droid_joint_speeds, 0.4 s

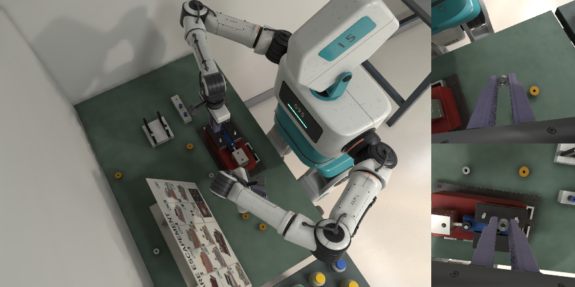R joints 106 48 -91 125 105 -93 78, 349 -172 988, 1 0 -100, -2 -100 0, 19. L joints 106 25 -104 93 -52 103 50, 341 132 980, -51 15 -85, 28 96 0, 18. Torso joints 340. Base. Camera 633 356 2118, -20 -37 -91, -87 50 -1

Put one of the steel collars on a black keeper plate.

[0.09, 0.31, 0.02, 0.50, 0.12, 0.02, 0.19, 1.00, 0.00, 0.00, 0.00, 0.00, 0.00, 0.00, 0.00, 1.00, -0.001, 0.000, 0.000, 0.000]
